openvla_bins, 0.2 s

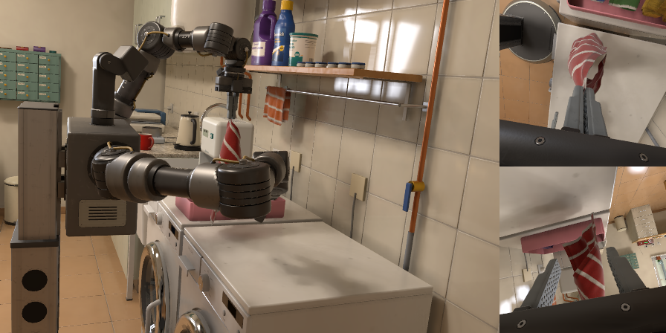R -10 95 1412, -34 32 88, -94 -2 -35, 60. L -59 -166 1578, -8 98 18, 94 2 35, 2. Base. Camera 1375, 8 -98 -18

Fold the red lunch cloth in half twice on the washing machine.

128 128 128 128 128 128 139 128 128 128 128 128 128 0 128 128 128
